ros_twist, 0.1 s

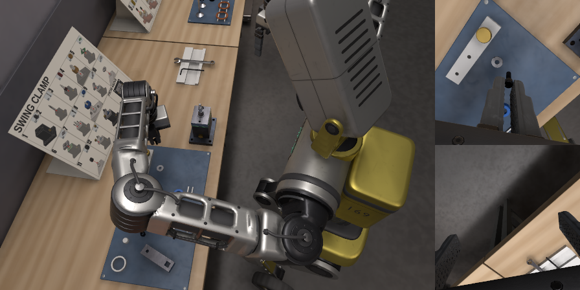R 309 -360 234, 0 0 -100, 25 97 0, 110. L 492 73 146, 1 0 -100, -72 -69 0, 9. Base. Camera 108 393 898, 24 -44 -87, -90 -44 -2

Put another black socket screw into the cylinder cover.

right_twist: {linear: {x: 0.000, y: 0.000, z: 0.000}, angular: {x: 0.00, y: 0.00, z: 0.00}}
right_gripper: {position: 0.110}
left_twist: {linear: {x: -0.115, y: -0.213, z: 0.055}, angular: {x: -0.03, y: 0.02, z: 0.65}}
left_gripper: {position: 0.000}
cmd_vel: {linear: {x: 0.000, y: 0.000}, angular: {z: 0.00}}
